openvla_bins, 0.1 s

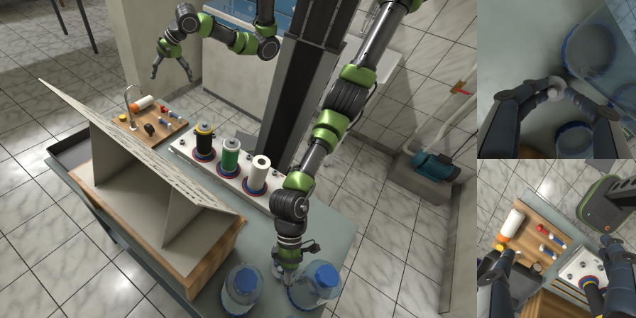R -270 -336 965, -12 64 76, 99 -2 17, 126, tips 0 -75 145, 12 74 146, -12 74 146. L 126 323 688, -1 72 69, 6 69 -72, 23, tips 0 20 145, 12 -20 147, -12 -19 147. Base. Camera 750, 12 -64 -76

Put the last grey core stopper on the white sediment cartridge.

128 128 128 128 128 128 255 128 128 128 128 128 128 128 128 128 128 128 128 128 128 128 39 128 126 128 128 130 129 128 131 128 128 128 128
